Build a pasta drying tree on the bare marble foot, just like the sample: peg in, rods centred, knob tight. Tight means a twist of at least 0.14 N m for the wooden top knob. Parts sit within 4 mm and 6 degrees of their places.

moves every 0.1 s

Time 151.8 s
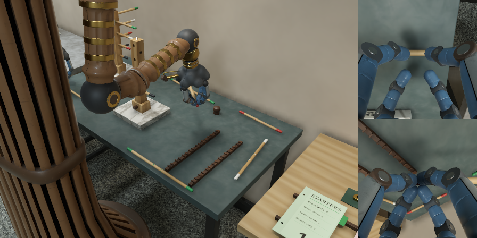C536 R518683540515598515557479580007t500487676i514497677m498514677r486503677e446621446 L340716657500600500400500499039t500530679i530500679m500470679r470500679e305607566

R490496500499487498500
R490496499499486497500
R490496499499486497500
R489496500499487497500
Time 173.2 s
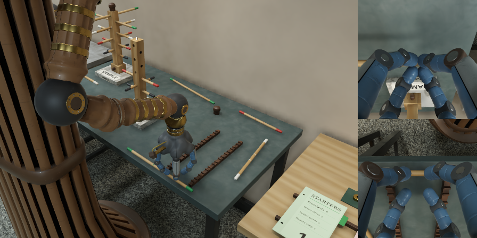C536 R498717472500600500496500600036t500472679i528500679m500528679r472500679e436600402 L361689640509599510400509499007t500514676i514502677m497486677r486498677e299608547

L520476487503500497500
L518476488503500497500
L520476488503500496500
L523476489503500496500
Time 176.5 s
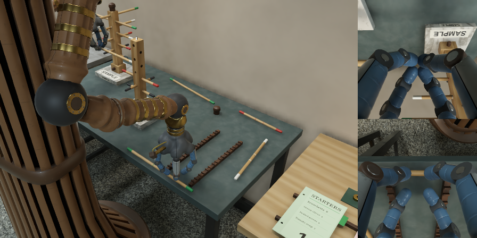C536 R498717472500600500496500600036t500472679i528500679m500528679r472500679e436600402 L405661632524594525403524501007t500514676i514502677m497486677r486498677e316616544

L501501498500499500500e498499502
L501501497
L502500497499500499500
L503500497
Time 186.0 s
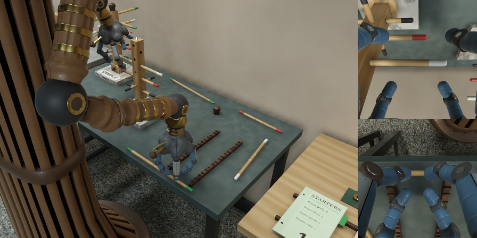C536 R498717472500600500496500600036t500472679i528500679m500528679r472500679e436600402 L437661603524594524403525500119t500569679i570500679m500430679r431500679e329620543

L492494502
L490493503e492497503
L486492504
L481492503500502500500
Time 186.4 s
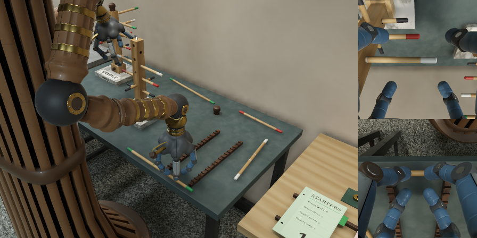C536 R498717472500600500496500600036t500472679i528500679m500528679r472500679e436600402 L433658604524594524403525500119t500569679i570500679m500430679r431500679e325619544

L476493503500503500500
L471495500500506499500
L468498497500509498500
L466501495500512498500
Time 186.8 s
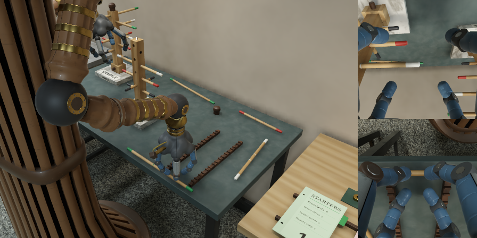C536 R498717472500600500496500600036t500472679i528500679m500528679r472500679e436600402 L421656605528594522404526509119t500569679i570500679m500430679r431500679e311614544

L466502494499514498500e452476501
L467504494499515497500e452472502
L469506493500516497500
L468509494501516496500
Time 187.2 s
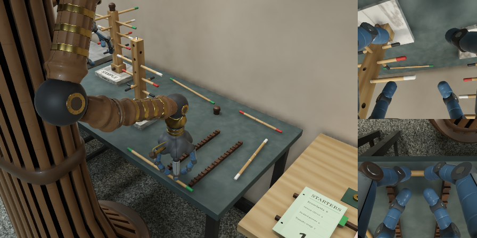C536 R498717472500600500496500600036t500472679i528500679m500528679r472500679e436600402 L407658602535592515409529530119t500570679i570500679m500430679r431500679e291603544

L468510495501516496500
L467513495500516496500
L467515495501516495500
L468516497501516495500e471470494
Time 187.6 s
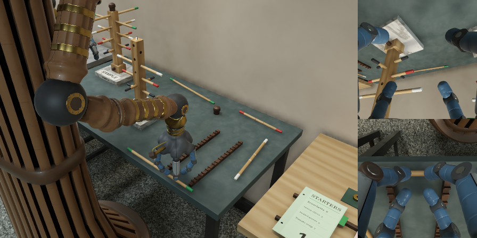C536 R498717472500600500496500600036t500472679i528500679m500528679r472500679e436600402 L393663599543590507422534552119t500570679i570500679m500430679r431500679e273587544

L468516498501516495500e483482483
L469516498502515495500e490490476
L470516497503514495500e494494475
L475516497502513495500e499499479
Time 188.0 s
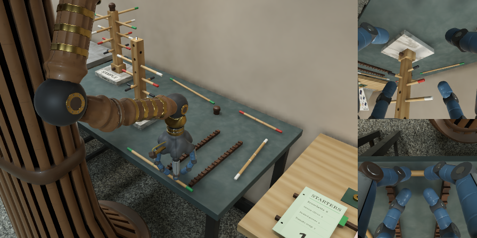C536 R498717472500600500496500600036t500472679i528500679m500528679r472500679e436600402 L380670598551586499439537569119t500570679i570500679m500430679r431500679e267581535

L479514498501510496500e502502483
L485510499501507498500e504504486
L490506499501505499500e504504489
L496503499
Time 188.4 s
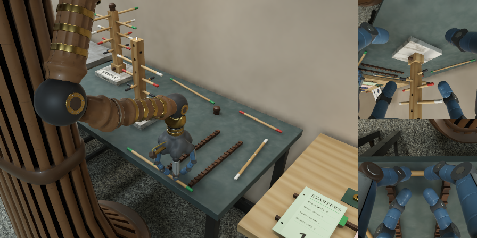C536 R498717472500600500496500600036t500472679i528500679m500528679r472500679e436600402 L372675598554584494449539577119t500570679i570500679m500430679r431500679e269582529

hold
hold
hold
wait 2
L502500500
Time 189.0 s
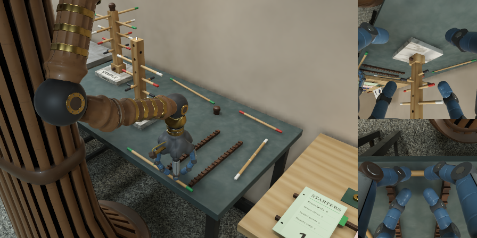C536 R498717472500600500496500600036t500472679i528500679m500528679r472500679e436600402 L372675598554584494449539577119t500570679i570500679m500430679r431500679e269583529

hold
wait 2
R500501500t500505500i496500500m500495500r505500500
R500503501
R500505501i495500500r505500500
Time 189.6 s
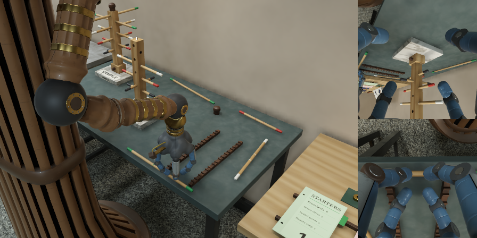C536 R497717472500600500496500600029t500476679i526500679m500525679r475500679e436600403 L372675598554584494449539577119t500570679i570500679m500430679r431500679e269583529

R500507501t500503499i497500499m500496499r504500499
R500509501t500500499i498500500m500499500r501500500
R499510501
R499510501t500499500
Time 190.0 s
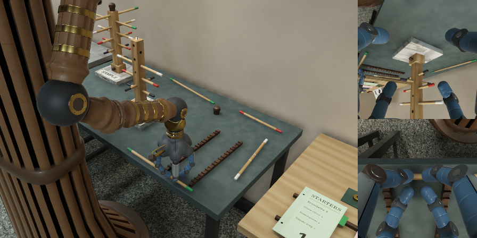C536 R497721473500600500496500600025t500478678i523500679m500522679r477500679e437601404 L372675598554584494449539577119t500570679i570500679m500430679r431500679e269583529

R500510501
R501508501
R500506500
R501504500
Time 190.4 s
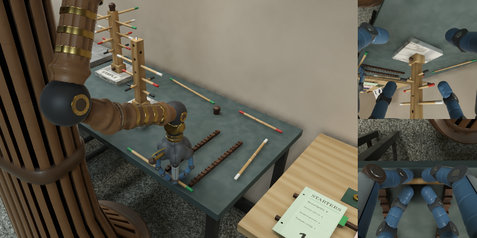C536 R497724473500600500496500600026t500477678i523500679m500523679r477500679e437603405 L372675598554584494449539577119t500570679i570500679m500430679r431500679e269583529

R502503500
R501503500
R501503500
R501502500
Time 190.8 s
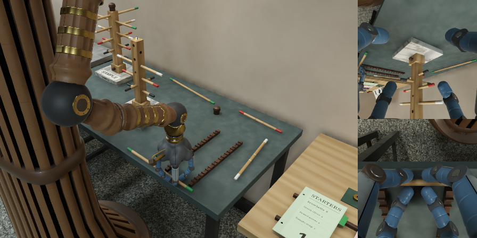C536 R497726473500600500496500600026t500477678i523500679m500522679r477500679e438603406 L372675598554584494449539577119t500570679i570500679m500430679r431500679e269583529

R500501501
hold
hold
hold
Rt500505500i495500500m500495500r505500500
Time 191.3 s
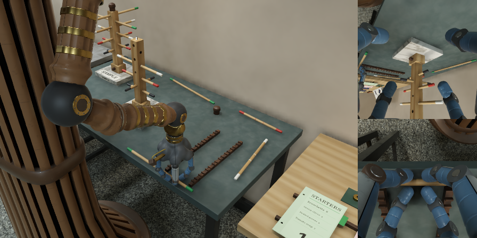C536 R497726473500600500496500600025t500477678i523500679m500522679r478500679e438603406 L372675598554584494449539577119t500570679i570500679m500430679r431500679e269583529

Rt500510500i490500500
Ri495500500
Rt500500499i499500500m500499500r501500500
R501502499t500501498i496500497m500492496r508500496
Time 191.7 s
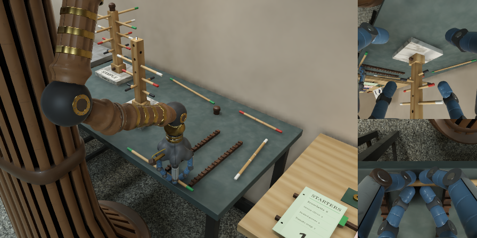C536 R497726473500600500496500600017t500483679i518500679m500520679r480500679e438603406 L372675598554584494449539577119t500570679i570500679m500430679r431500679e269583529

Rt500503497i494501496m500490495r509499495
Rm500492496
Rm502495497r505498497
hold
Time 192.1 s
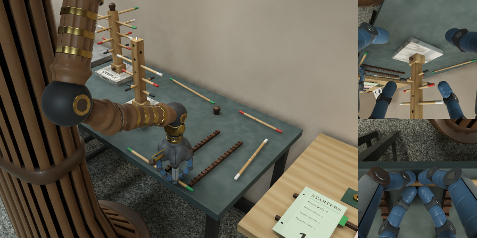C536 R497726473500600500496500600013t500483678i516499678m498516677r484501677e438603406 L372675598554584494449539577119t500570679i570500679m500430679r431500679e269583529

R501502500i496502498m503496498r504497498
hold
hold
Rt500504498i496503498m504496498r503496499
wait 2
R501501500
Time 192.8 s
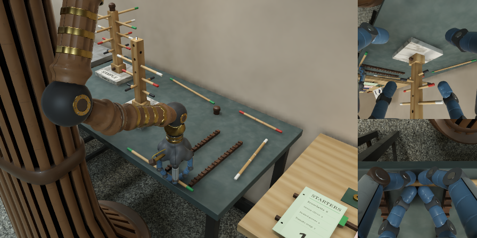C536 R497726473500600500496500600013t500483678i516499678m499516677r484501678e438603406 L372675598554584494449539577119t500570679i570500679m500430679r431500679e269583529

R501500500m504497498r503495498
R501498500
R500496500
R500495500
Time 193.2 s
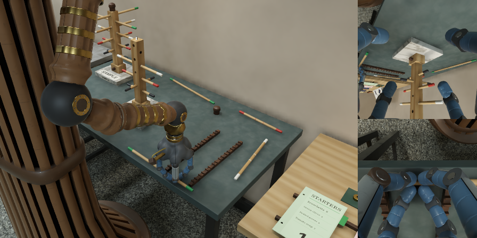C536 R497725473500600500496500600011t500485677i516499677m499516677r484500677e437603406 L372675598554584494449539577119t500570679i570500679m500430679r431500679e269583529

R500494500t500503498i495503497m504495498r505496498
R501494499t500504498i494503497m504494497r506496497
R501494499i492501496m501492496r508500496
R501495499t500504498i491501495m501491495r509500495
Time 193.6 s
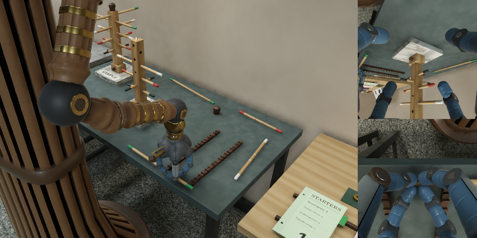C536 R497722473500600500496500600010t500486677i515499677m499515677r485500677e437602405 L372675598554584494449539577119t500570679i570500679m500430679r431500679e269583529

R500497499t500505497i490501494m501489494r510500494
Rt500505497i489501494r511499494
hold
Rm502490494
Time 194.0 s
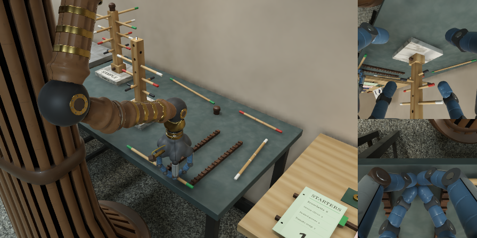C536 R497721473500600500496500600008t500486676i514498677m498514677r486502677e437602404 L372675598554584494449539577119t500570679i570500679m500430679r431500679e269583529

hold
R501500500
hold
R501501501
R501501501
hold
